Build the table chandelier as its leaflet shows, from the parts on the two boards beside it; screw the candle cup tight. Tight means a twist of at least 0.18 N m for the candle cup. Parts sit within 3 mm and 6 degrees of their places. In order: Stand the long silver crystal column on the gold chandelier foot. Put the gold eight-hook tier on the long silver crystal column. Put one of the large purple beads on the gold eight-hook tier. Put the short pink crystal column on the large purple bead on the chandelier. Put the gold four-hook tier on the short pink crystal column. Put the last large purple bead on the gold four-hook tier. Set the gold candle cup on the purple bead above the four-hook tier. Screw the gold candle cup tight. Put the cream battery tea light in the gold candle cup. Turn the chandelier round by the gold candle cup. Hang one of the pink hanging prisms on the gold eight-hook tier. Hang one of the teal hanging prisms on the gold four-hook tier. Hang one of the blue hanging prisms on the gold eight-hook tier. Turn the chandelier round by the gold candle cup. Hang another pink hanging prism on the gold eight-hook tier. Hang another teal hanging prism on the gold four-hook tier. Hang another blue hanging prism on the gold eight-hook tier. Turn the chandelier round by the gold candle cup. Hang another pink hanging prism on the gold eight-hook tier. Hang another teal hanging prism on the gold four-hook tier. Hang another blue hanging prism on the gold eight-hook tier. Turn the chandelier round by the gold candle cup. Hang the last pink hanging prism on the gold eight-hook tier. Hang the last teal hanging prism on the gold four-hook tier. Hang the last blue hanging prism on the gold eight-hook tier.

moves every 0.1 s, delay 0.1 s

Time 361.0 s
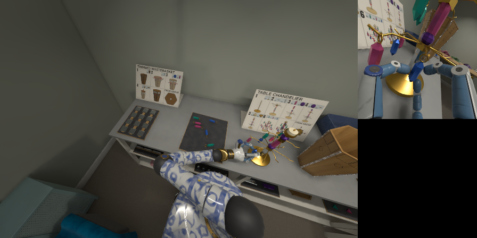C552 R619677322600501508508506401033t500474633i520512632m480511633e485646293 E520552

hold
R499500500
R495500500
R489499499
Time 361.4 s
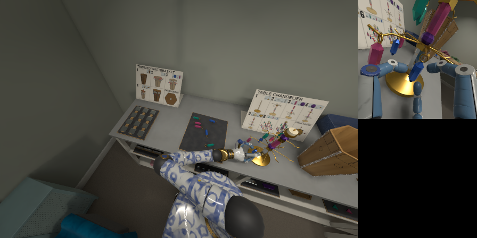C552 R619677322600501508508506400044t500470633i525515633m474515633e485645293 E520552

R478496498
R466492497502501501500t500499500i501501500m499500500
R459482493507505506500
R459471487514510512500t500498500i502501500m498501500
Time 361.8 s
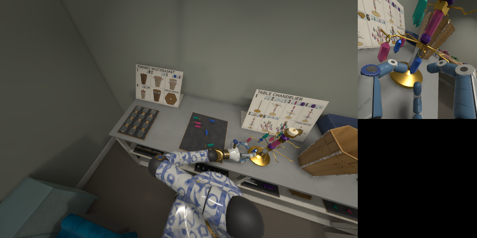C552 R609675321600502508508507401044t500470633i526515633m474515633e479638290 E520552

R464463482520516517500e495401495
R472459480524520520500t500498502i503502502m497502502e511392494
R487467486526524521500t500498501e529400503
R501475495525526520500t500498503i502501503m498501503
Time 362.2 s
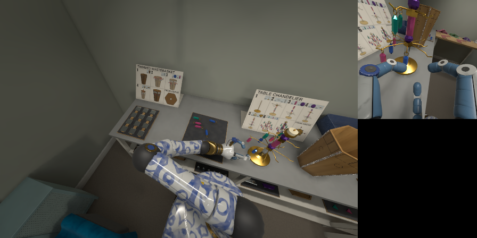C552 R593661314596526492484533407049t500468633i528516633m472516633e477597286 E520552

R515468504523525518500t500497503i502501503m498501503
R526456507522525517500t500499501
R530449506522524516500t500498503i502501503m498501503
R531446505522524516500t500499502e560446481
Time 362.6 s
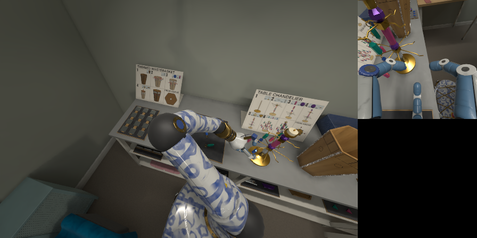C552 R597647314577558474441550437055t500465636i531518637m469518637e499562289 E520552

R531445503521524516500t500497504i503501503m498502503
R531446502521524516500t500498502i501501502m499501502
R533449501522525517500t500498503i502501503m498501503
R535453503521525517500e548487491
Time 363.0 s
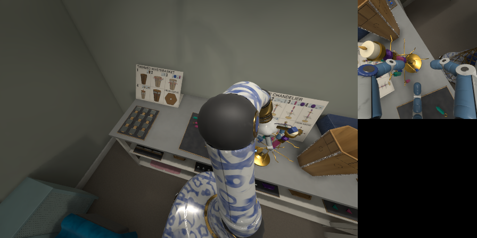C552 R609625316549583474413545480060t500463640i533519640m467519640e526541279 E520552

R538467508519525517500t500499501e540502517
R540482515517524517500e542512535
R538492516514521516500t500499500e545516536
R534497514513518514500e544517528
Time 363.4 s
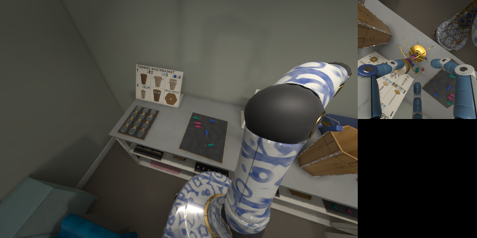C552 R624610319517598488405520525063t500461641i535520642m465520642e546540283 E520552

R524500510509513510500
R513501506505507505500
R505500503503503502500
hold
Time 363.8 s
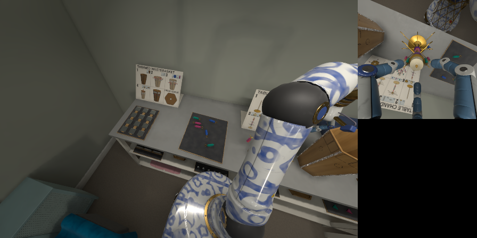C552 R634610324500600499411500545063t500461642i534520642m465520642e559546292 E520552

hold
R500501500
hold
hold
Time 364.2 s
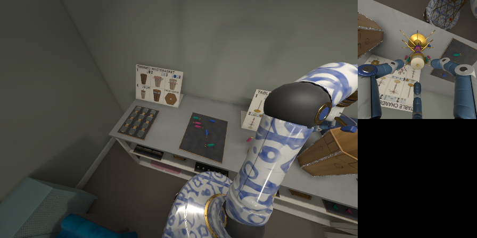C552 R634609324499600500411499546063t500461642i534520642m465520642e560546292 E520552

R500507501
R500516501
R500526501499500499500
R500532500
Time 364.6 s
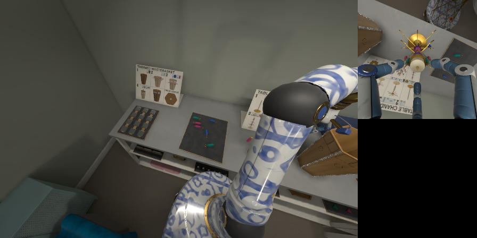C552 R634614325500600500411500545063t500461642i534520642m465520642e560546293 E520552

R499533500e499506510
R500531500t500502498i498499497m502499497
R500523500t500506494i493496491m507496491
R500514499t500512491i490494491m510494491
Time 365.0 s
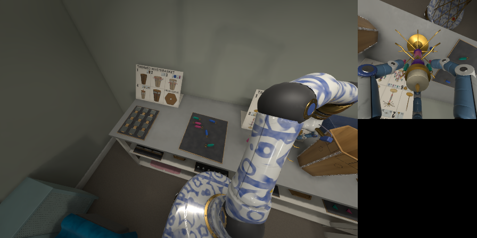C552 R634629325500600499411500545060t500462641i533519640m467519640e560549296 E520552

R500506499i490495494m510495494
Ri491495498m509495498
Ri490495499m510495499
Rt500502500i489494500m511494500
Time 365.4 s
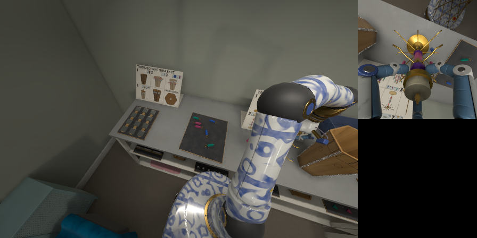C552 R634631325500600500411500545035t500473633i521513633m479512633e560549297 E520552

Rt500505500i491495500m509495500
Rt500508500i495497500m504497500
Rt500512500i500500499m500500499
R501500500t500500499i497498498m503499498
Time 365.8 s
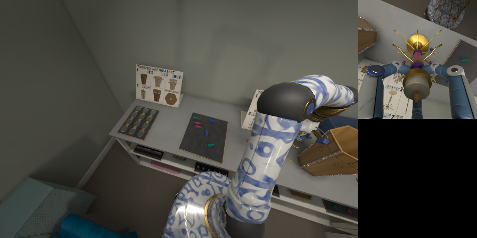C552 R634631325500600500411500545022t500479633i516509634m485508634e560549297 E520552

R501497500t500498499i494497496m506497496
R500493500t500497498i492495495m508495495
R500490500t500502498i491495495m509495495
R501486500t500504498i490495494m510495494
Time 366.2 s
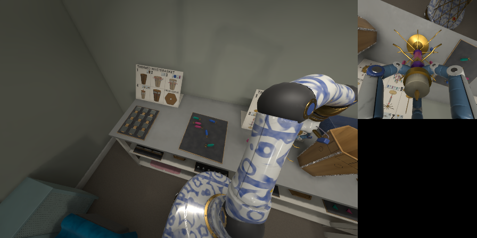C552 R634630325500600499411501545020t500479632i515508634m486507633e560549297 E520552

R500483499t500506497i489495493m511495493
R499483499501501500500i488494493m512494493
R499480500501506500500
R500484500500513500500e497503504
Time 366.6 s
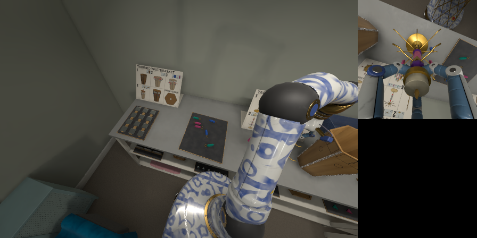C552 R634626325500600500412500547019t500479633i514507635m486507635e560548295 E520552

R499490499500524500500
R499494499500534499500
R499493498500542499500
R499493499500548500500e494511516
